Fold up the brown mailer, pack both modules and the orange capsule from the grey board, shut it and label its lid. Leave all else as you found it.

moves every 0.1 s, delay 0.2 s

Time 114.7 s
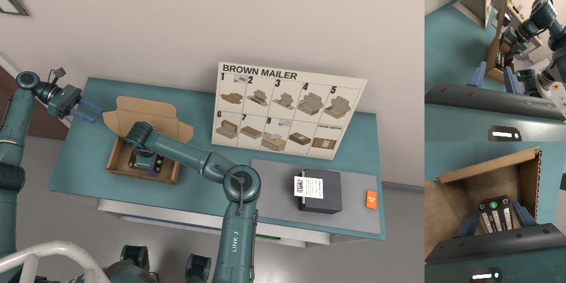C567 R452726324500600500484500401074e518661289 L409702353588534467484456411040e363680296

R500472500
R503447499500501500500
R519442496
R538457492
R553468491
R560475489500501500500
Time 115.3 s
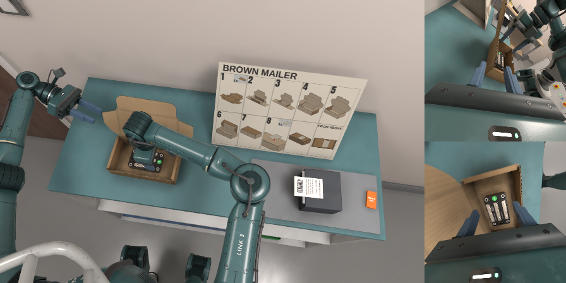C567 R459706323500600500484500401074e526651287 L409702353588534467484456411040e363680296

R565486488
R567495487499501500500
R568500487499501500500
R568501487e546503462
R568501488500501499500e541503460
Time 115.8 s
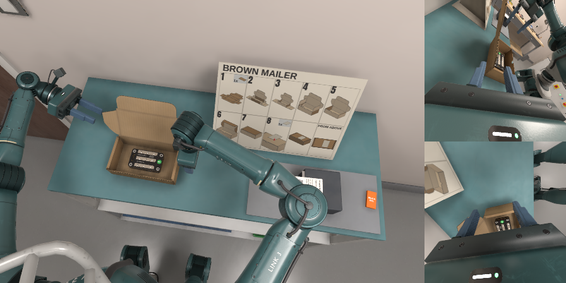C567 R492699318499600501482500402074e553649273 L409702353588534467484456411040e363680296

R568501488500502499500e537505458
R567501487e532504457
R567500487499501500500
R567500488499501500500
R567500488
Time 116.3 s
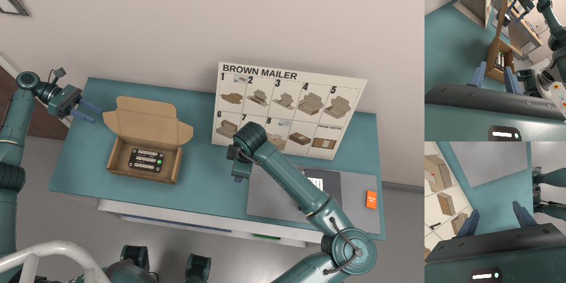C567 R531699311499600500480500402074e572651251 L409702353588534467484456411040e363680296

R566500487500501499500
R567500487500502499500
R568500488
R567500488500501500500
R567500488500501500500
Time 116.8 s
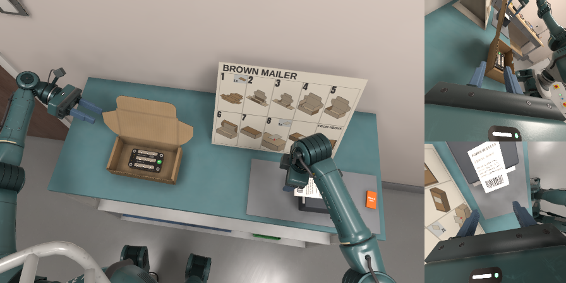C567 R566699306500600500478500403074e580655233 L409702353588534467484456411040e363680296

R567500487
R567501488500501499500e501498492
R567501488
R566504488500501499500
R565509488500501499500
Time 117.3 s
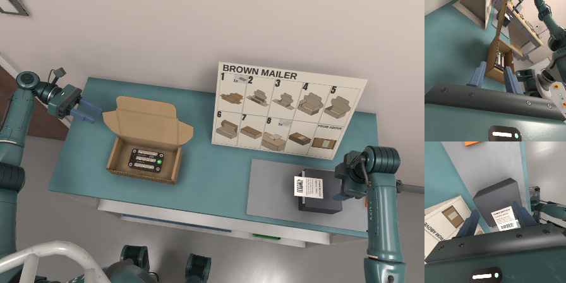C567 R597699300499600500476500403074e582656227 L409702353588534467484456411040e363680296

R559512490500501499500
R550513492
R535510495
R522507498
R510503500
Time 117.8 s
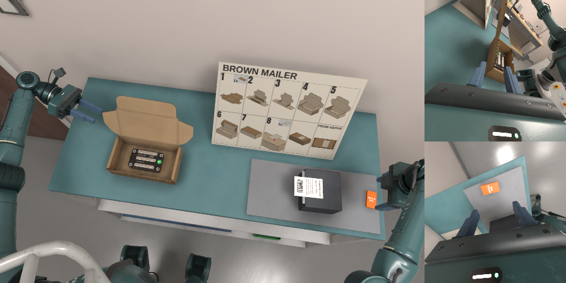C567 R626705295499600500475500403074e579656236 L409702353588534467484456411040e363680296

R503501501
hold
R500500501
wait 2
R501515502500501500500
R501530503
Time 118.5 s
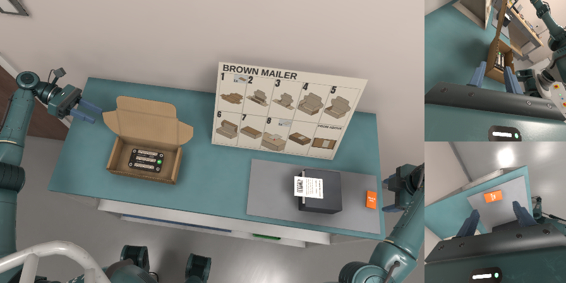C567 R628705295500600500475500403074e579656238 L409702353588534467484456411040e363680296

R502539503
R502537503
R501531502
R500524501
R500517500
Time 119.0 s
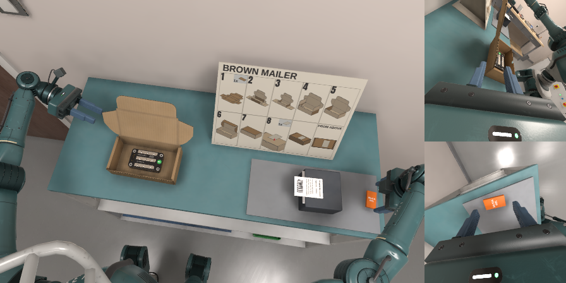C567 R628721296500600500474500403074e578663241 L409702353588534467484456411040e363680296

R500512500
R500506500
hold
hold
R500500500500501500473
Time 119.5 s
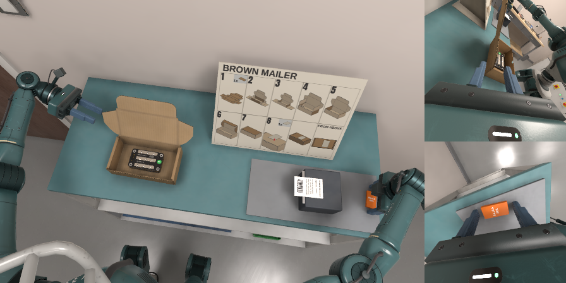C567 R628728297500600500474500403074e577665242 L409702353588534467484456411040e363680296

hold
hold
hold
hold
hold
hold
